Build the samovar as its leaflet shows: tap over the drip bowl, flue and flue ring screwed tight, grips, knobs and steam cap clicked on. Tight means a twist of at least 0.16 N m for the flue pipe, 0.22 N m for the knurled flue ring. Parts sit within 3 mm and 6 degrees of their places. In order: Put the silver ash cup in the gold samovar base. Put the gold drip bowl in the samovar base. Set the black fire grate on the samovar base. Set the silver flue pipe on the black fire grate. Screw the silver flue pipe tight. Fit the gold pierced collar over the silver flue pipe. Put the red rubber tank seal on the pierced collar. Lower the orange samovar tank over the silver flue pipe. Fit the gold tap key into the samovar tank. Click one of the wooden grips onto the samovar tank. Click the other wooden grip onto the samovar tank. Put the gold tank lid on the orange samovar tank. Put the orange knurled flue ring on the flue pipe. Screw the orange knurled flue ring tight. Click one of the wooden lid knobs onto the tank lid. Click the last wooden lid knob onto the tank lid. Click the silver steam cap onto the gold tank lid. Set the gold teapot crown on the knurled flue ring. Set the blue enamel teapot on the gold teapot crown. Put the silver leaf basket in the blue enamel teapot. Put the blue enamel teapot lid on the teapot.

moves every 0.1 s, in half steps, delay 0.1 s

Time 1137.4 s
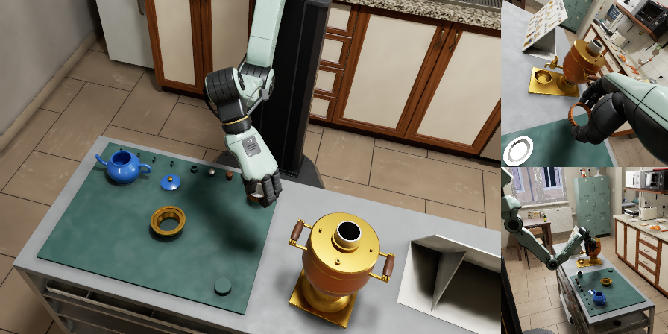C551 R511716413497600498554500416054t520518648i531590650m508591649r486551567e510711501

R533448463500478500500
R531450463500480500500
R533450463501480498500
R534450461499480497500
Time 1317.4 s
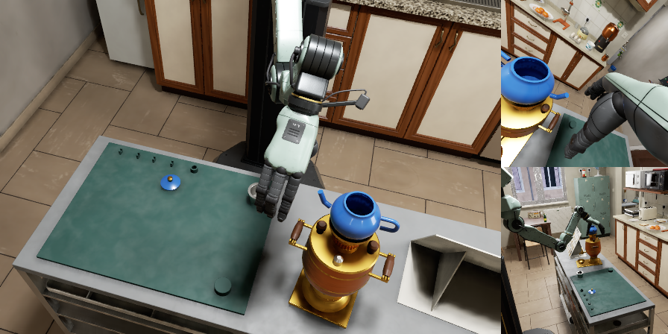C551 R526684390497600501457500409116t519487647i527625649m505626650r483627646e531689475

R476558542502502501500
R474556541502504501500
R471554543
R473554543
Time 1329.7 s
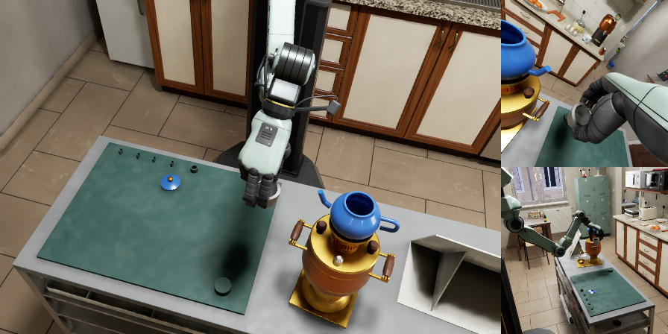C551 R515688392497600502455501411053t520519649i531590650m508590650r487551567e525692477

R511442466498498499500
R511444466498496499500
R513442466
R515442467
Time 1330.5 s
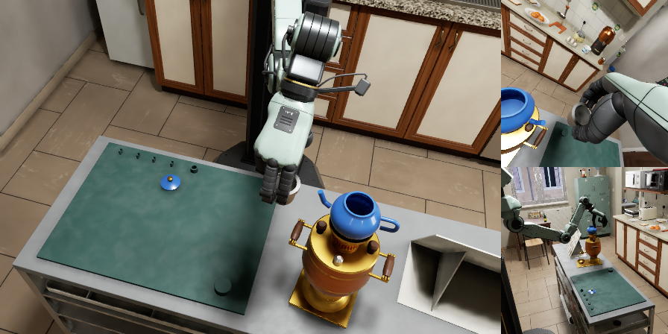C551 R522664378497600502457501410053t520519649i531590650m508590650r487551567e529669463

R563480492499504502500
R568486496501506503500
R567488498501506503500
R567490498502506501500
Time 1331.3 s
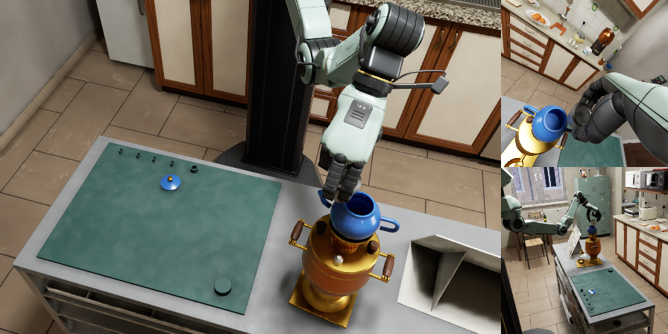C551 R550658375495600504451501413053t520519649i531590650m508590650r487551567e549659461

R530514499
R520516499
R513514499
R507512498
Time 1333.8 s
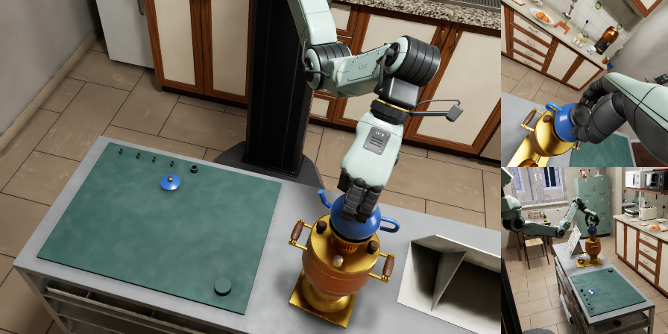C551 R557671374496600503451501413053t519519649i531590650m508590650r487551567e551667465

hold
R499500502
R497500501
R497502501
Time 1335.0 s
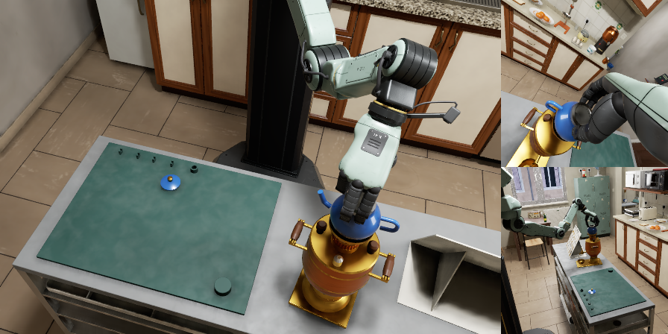C551 R557673374496600503451501413053t519519649i531590649m508590650r487551567e550668466

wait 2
Rt500505499i500498500m500497499
Rt500501500i500501500m500500501
Rt500499500m500501500
Ri500501500m500501500
Rt500499500i500501500m500501499
Rt500499500i500501500m500502500
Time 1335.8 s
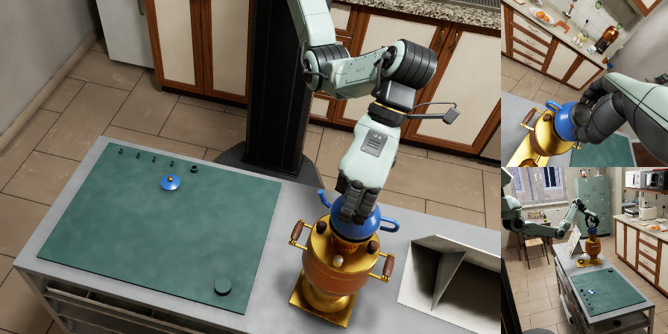C551 R557673374496600503451501413055t519517648i531592650m508591650r487551567e550669466

Rt500495500i500505500m500505500r500500501
Rt500492500i500509500m500509500r500498506
Rt500491500i500511500m500511500r500497508
Rt500495500r500497508
Rr500499506
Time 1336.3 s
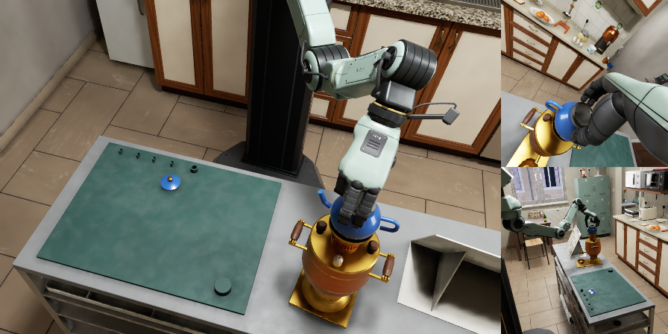C551 R557673374496600503451501413072t519510649i531600650m508600650r487549572e550669466

Rr500500504
hold
Rr500500502
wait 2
R500492500
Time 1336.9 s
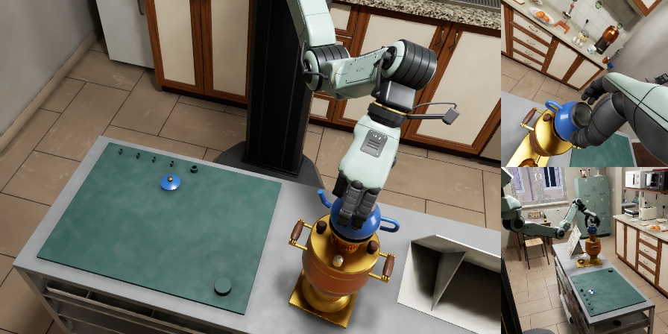C551 R557673374496600503451501413078t519508649i531604650m508604650r487548580e550669466

R499482502
R493472502
R482466502
R458470503500498500500
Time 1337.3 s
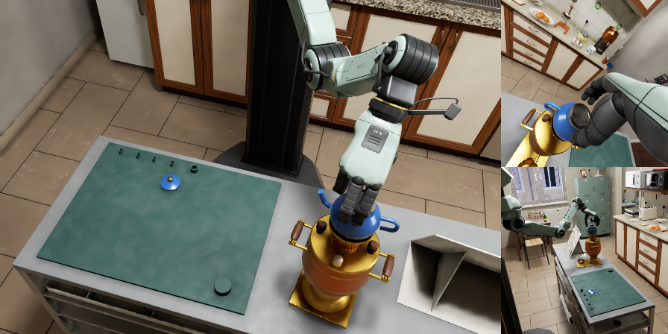C551 R556669374496600503451501413078t519508649i531604650m508604650r487548580e550666464

R435480508498496499500
R422492509499496497500
R419502512499496497500
R422518520
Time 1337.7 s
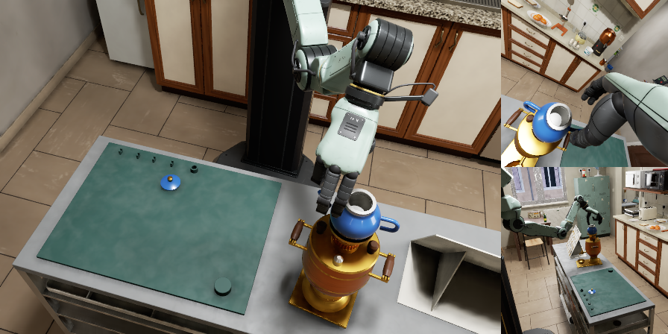C551 R541665376497600502453500412078t519508649i531604650m508604650r487548580e540669464

R431534530500502500500
R438544534500504500500
R438552534502504501500
R438554534502504501500
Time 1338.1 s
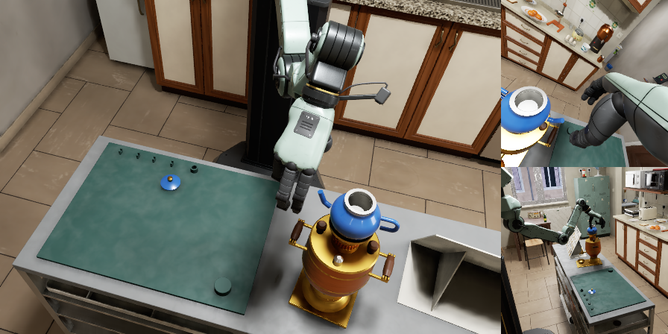C551 R528672381497600501452500412078t519508649i531604650m508604650r487548580e533678467

R438554534500504500500t500502500i500497500m500498500
R436556534500504500500t500506500i500494500m500495500
R433556535502504501500t500509500i500491500m500492500
R437552536502504501500t500511500i500489500m500490500
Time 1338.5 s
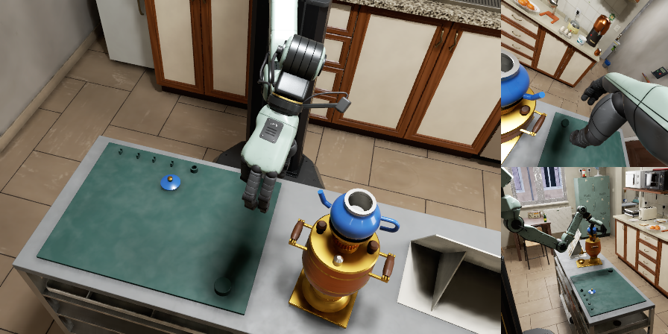C551 R512686390497600501450500414070t519511649i531600650m508601650r487548580e523692478

R438550539500504500500t500511500i500489500m500489500
R442550546500506500500t500510500i500489500m500489500
R446552552502506501500t500509500i500489500m500489500
R451552556502506501500t500509500i500496500m500495500
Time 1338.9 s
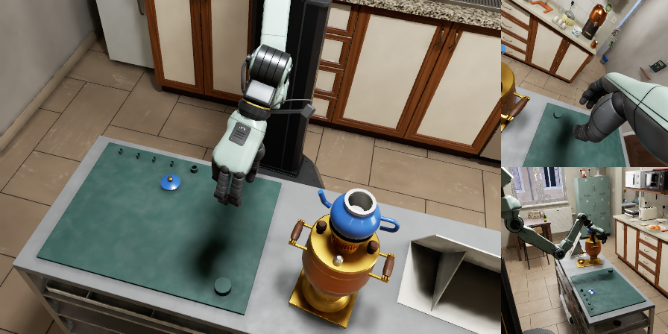C551 R499697400497600502446500416044t519524649i531586650m508587650r487548580e517702488

R455550558500508500500t500503500i500496500m500495500
R455548558500508500500t500503500m500496500
R453546557502508501500t500500499i499500500m500499500
R453546557502506501500t500505499i499498500m500498499r500500498
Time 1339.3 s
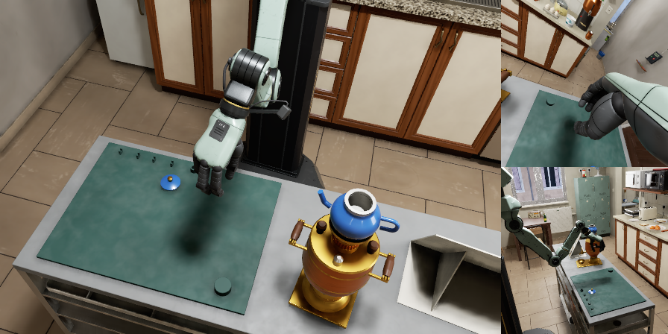C551 R489707411497600502442500418033t519530649i531581650m508581650r487548580e514709498

R452548559502506501500t500502500i500499500m500499500r500501500
R452550559500508500500t500501500i500499500
R452550559500508500500t500504500i500498500m500497500r500500498
R452550559502506501500t500499500i500501500m500501500r500499500
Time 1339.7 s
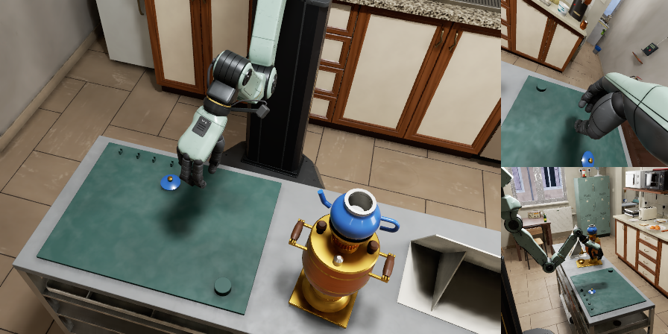C551 R478719426498600502438500422028t519532648i530580650m508579650r487549580e512718515

R450548558502506501500t500502500i500499500m500499500
R448544557500508500500t500498500i500501500m500501500r500500502
R448540557500508500500
R451542556500508500500m500501500
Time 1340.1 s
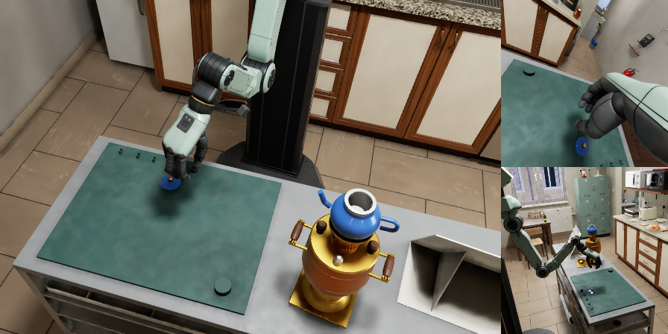C551 R468728437498600502434500425027t520534648i530579650m508579650r487548580e512722525

R457548552502506501500
R458556548502506501500
R462560543
R470560534499502502500
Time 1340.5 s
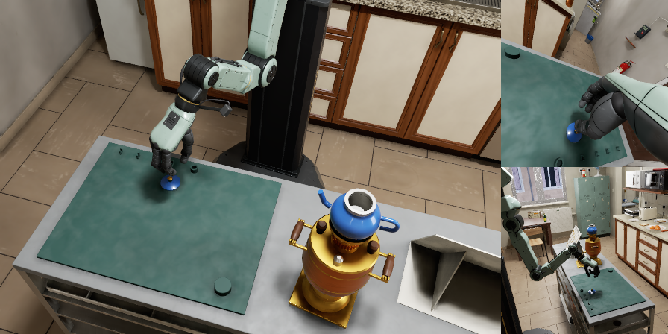C551 R457741450499600503430501428029t519532648i530580650m508580650r487548580e514725538

R476558525
R485552516
R492544510
R497534507
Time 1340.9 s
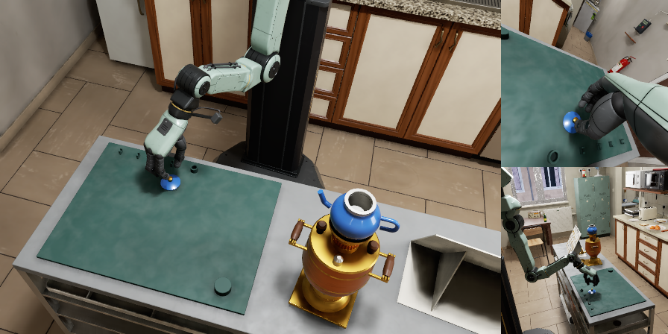C551 R452752455498600503430500429029t519532648i530580650m508580650r487548580e517726543

R500524504
R499516502
hold
R498502499
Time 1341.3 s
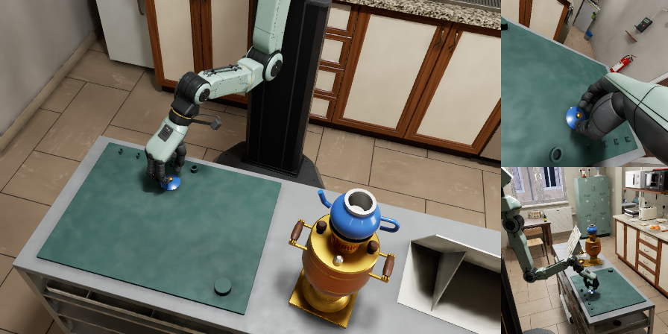C551 R452758456498600503430500429029t519532648i530580650m508580650r487548580e518726545

hold
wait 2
R500502500
R500506500
R500510500
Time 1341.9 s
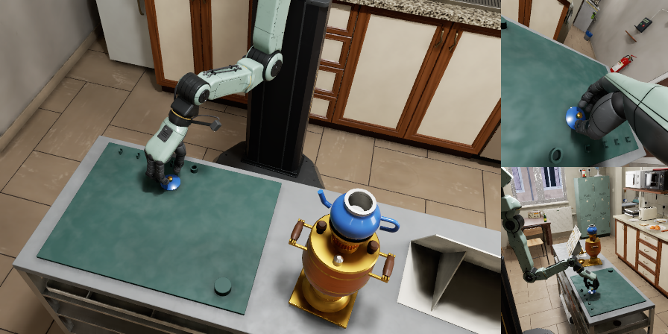C551 R451759456498600503430500429029t519532648i530580650m508580650r487548580e518726545

R500512500
R500512500
R500512500
R500508500
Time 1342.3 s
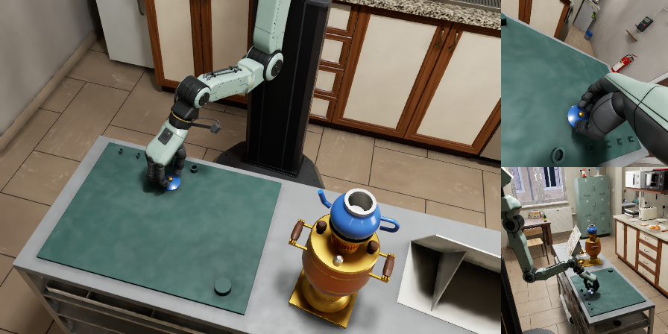C551 R451761456498600503430500429029t519532648i530580650m508580650r487548580e519727546

R500504500
R500502500
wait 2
Ri500499500m500499500
Rt500503500i500496500m500495500
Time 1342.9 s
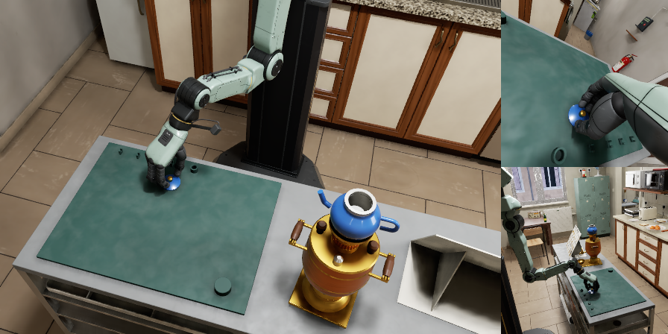C551 R451762456498600503430500429029t519532648i530580650m508580650r487548580e519727546

hold
Ri500496500m500495500
Rt500503500i500496500m500495500
Ri500496500m500495500
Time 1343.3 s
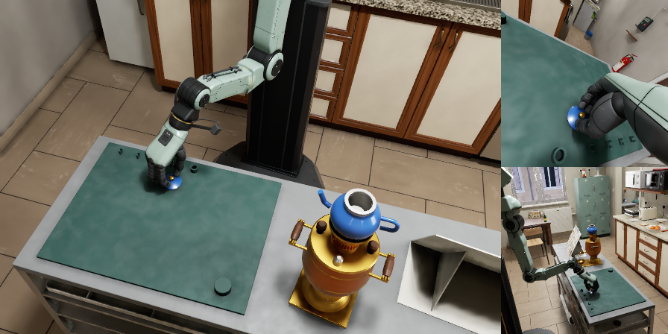C551 R451762456498600503430500429021t520535648i530575650m508574650r487548580e519727546

Rt500503500i500496500m500495500
Rt500498500i500496500m500495500
R500502500i500496500m500495500
Ri500495500m500494500
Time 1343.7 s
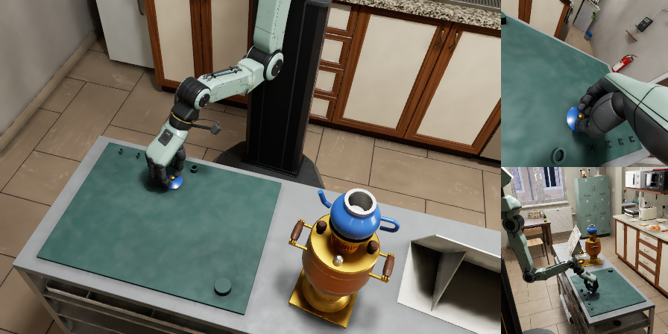C551 R451762456497600502430500429017t520534648i530570650m508569650r487548580e519727546

Ri500495500m500494499
Rt500501500i500495500m500494499
Rm500498499
Rt500506499i500499499m500498499r500500499
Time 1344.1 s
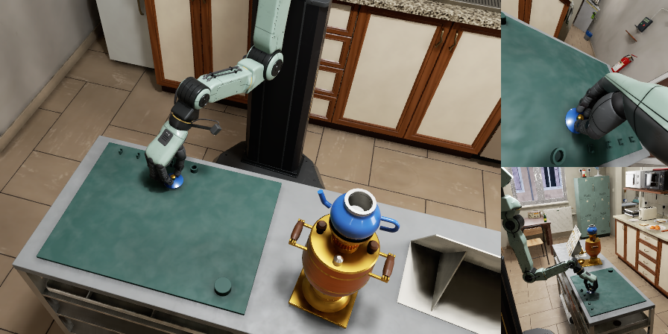C551 R451762456497600502430500429014t520532649i530564650m508565650r487548580e519727546

R500500500t500510498i500499499m499497498r500500496
R500496500
R500490500t500509499i500499500m500496499r500500496
R502484501t500502500i499497499m500498500r500500497
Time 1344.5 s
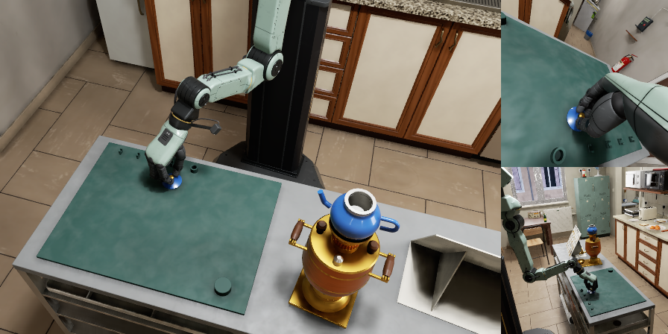C551 R451761456498600503430500429007t520538648i531564650m508563649r487548576e519727546

R502480501t500502500r500500497
R500482500t500503499i499496499m500497499r500500497
R500488500r500501497
R498494499
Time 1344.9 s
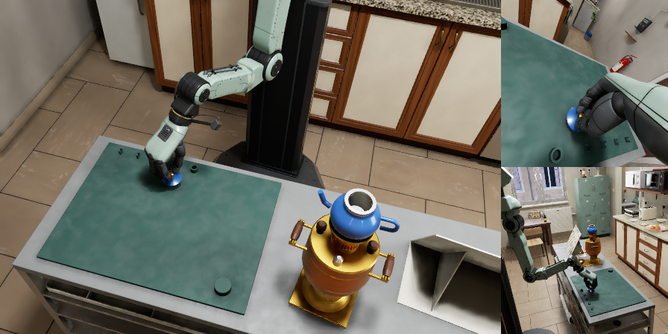C551 R452757456497600503430500429007t519537648i530563650m508562649r487548573e518726545

hold
Rt501505499r500501499
hold
Rr500501499
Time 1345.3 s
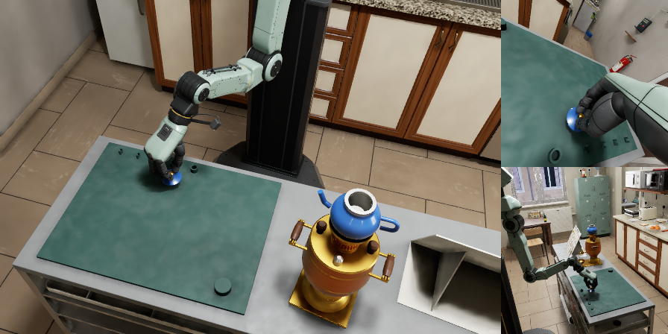C551 R451757456498600503430500429007t520537648i530563650m508562649r487550571e518726545

hold
hold
R503502499
R503506499
R501510498
